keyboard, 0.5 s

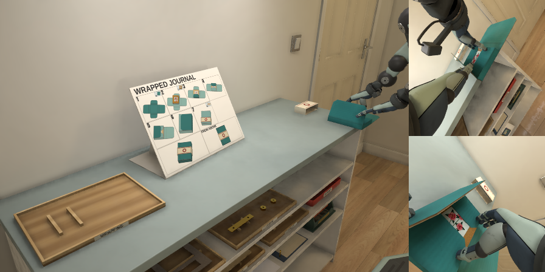R 685 504 1405, 0 100 1, -70 -1 72, 75, tips 13 -2 104, 18 85 105, 4 85 105, -11 85 102. L 705 494 1224, -7 100 -5, 57 0 -82, 26, tips 47 -87 62, 22 -122 79, 4 -129 86, -15 -122 81. Base. Camera 1397, 0 40 91, 100 0 0

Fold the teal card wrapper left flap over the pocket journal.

R> x1 middle 1 1 0 L> d9 f7 w13 k3 j5 x1
